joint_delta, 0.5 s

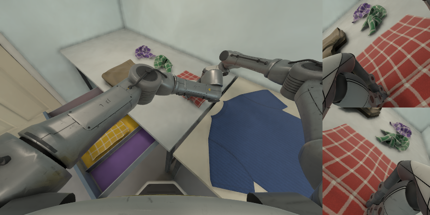R joints 71 51 -80 60 116 -42 -40, 794 -312 817, 1 1 -100, 65 76 1, 0, tips 17 43 134, 25 54 135, 7 54 136, -11 52 131. L joints 87 -8 -96 55 61 -88 126, 667 -184 818, 0 0 -100, -77 -64 0, 0, tips 19 -53 132, 27 -54 136, 6 -51 134, -11 -52 132. Torso joints 682. Base. Head 0 52. Camera 130 -2 1374, 62 0 -79, 0 -100 0

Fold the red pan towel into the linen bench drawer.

R500501500502499499502501t503532485i495480491m498490494r500500500 L501499500498500499498500t502477488i493519491m500506496 B500500500
